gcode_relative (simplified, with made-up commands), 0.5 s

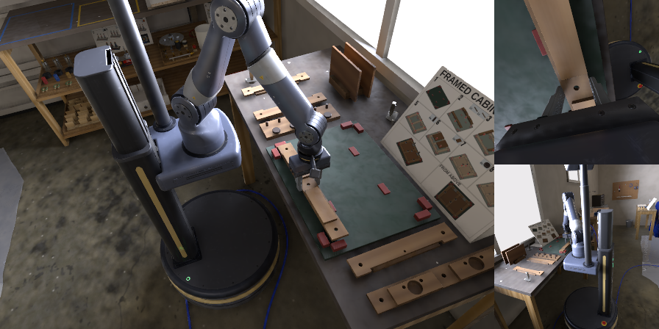R 317 -293 42, -1 -3 -100, -100 1 1, 49. Base. Camera 12 -859 846, 14 66 -74, 94 -32 -10

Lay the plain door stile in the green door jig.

G91 G1 X0.0 Y-0.3 Z-4.6 A1.1 B-0.4 C0.0 S39.7
